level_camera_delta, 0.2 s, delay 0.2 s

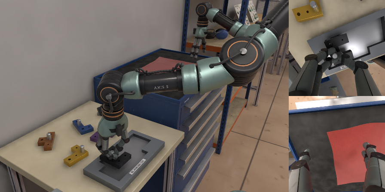R 315 383 1374, 0 100 0, -56 0 -83, 126, tips 0 -75 146, 12 74 147, -12 74 147. L -84 490 619, -3 99 14, 84 -5 55, 0, tips 0 8 145, 12 -12 147, -12 -2 146. Base. Camera 1416, 1 43 90, 100 -2 0

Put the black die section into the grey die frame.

R500500500500500500500 L500509501501499500500t500485493i500522488m500500500
